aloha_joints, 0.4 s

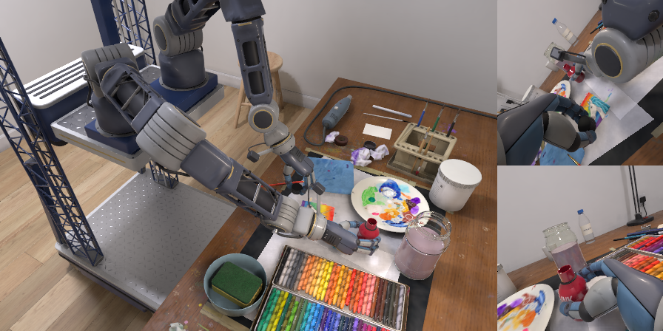R joints 30 83 38 85 -31 -41 51, 896 -92 40, 54 77 -34, 82 -58 0, 39, tips 13 13 105, 19 64 105, 5 65 105, -9 35 48. L joints -24 46 1 115 49 -22 -25, 694 -52 62, 0 0 -100, -100 -4 0, 20, tips 12 -22 104, 20 -56 105, 5 -55 104, -9 -36 47. Torso joints 525. Camera 914 -693 734, -37 65 -67, 87 49 -1
[-0.422, 0.795, 0.013, 2.008, 0.856, -0.380, -0.436, 0.25, 0.012, -0.022, 0.104, 0.020, -0.056, 0.105, 0.005, -0.055, 0.104, -0.009, -0.036, 0.047, 0.530, 1.444, 0.665, 1.484, -0.533, -0.708, 0.889, 0.48, 0.013, 0.013, 0.105, 0.019, 0.064, 0.105, 0.005, 0.065, 0.105, -0.009, 0.035, 0.048, 0.525]

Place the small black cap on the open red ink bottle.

[-0.617, 0.801, -0.308, 1.842, 1.586, -0.172, -0.959, 0.07, 0.014, -0.035, 0.101, 0.019, -0.049, 0.103, 0.005, -0.050, 0.103, -0.009, -0.036, 0.048, 0.530, 1.443, 0.666, 1.484, -0.532, -0.708, 0.889, 0.30, 0.015, 0.048, 0.093, 0.018, 0.046, 0.101, 0.004, 0.046, 0.099, -0.009, 0.036, 0.047, 0.525]
